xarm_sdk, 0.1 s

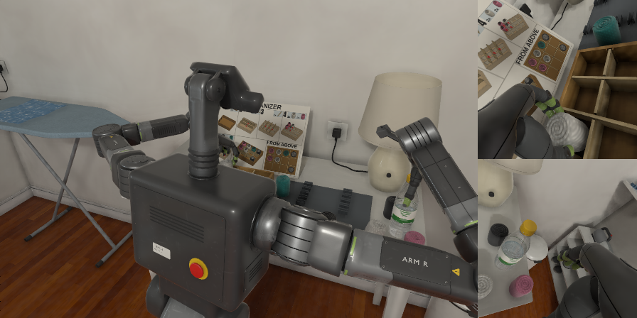R 410 -414 233, 0 0 -100, 86 -50 0, 96, tips 15 -12 123, 21 106 124, 4 106 125, -13 107 122, -28 104 102. L 526 273 88, 0 0 -100, -81 59 0, 45, tips 15 -16 124, 24 -75 126, 6 -76 126, -10 -43 56, -22 -42 51. Camera -417 -391 738, 74 47 -48, 52 -85 -4
right.set_servo_cartesian([409.9, -414.2, 233.2, -179.7, 0.0, 59.8])
right.set_gripper_position(850)
right.move_thumb(15.0, -12.0, 123.1)
right.move_index(21.1, 105.6, 124.2)
right.move_middle(4.0, 106.2, 125.3)
right.move_ring(-12.5, 106.7, 121.6)
right.move_little(-28.1, 104.4, 102.2)
left.set_servo_cartesian([526.3, 273.0, 88.3, -180.0, -0.1, -126.2])
left.set_gripper_position(398)
left.move_thumb(15.1, -15.6, 124.5)
left.move_index(23.6, -75.4, 125.5)
left.move_middle(6.3, -75.7, 125.6)
left.move_ring(-9.9, -42.5, 56.0)
left.move_little(-21.8, -41.6, 51.1)

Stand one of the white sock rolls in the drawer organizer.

right.set_servo_cartesian([409.7, -414.1, 233.1, -179.7, 0.0, 59.8])
right.move_thumb(14.9, -11.9, 123.1)
left.set_servo_cartesian([526.6, 272.7, 81.4, -180.0, 0.0, -126.1])
left.set_gripper_position(265)
left.move_thumb(16.1, -28.0, 122.8)
left.move_index(22.8, -69.9, 124.9)
left.move_middle(6.3, -69.6, 124.2)
left.move_ring(-10.0, -42.0, 56.1)
left.move_little(-21.4, -41.6, 51.0)
